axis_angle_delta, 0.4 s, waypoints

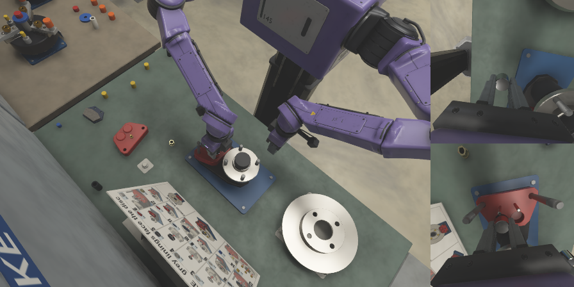R 450 63 94, 0 0 -100, -100 -3 0, 28. L 293 190 93, 0 0 -100, 100 2 0, 28. Base. Camera 731 292 888, -34 -28 -90, -71 70 5

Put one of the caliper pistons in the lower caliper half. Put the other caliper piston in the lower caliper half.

right position: 0.2 -0.1 -1.2; gripper: 0.0
left position: 0.0 0.0 0.0; gripper: 1.8
base: 0.0 0.0 0.0
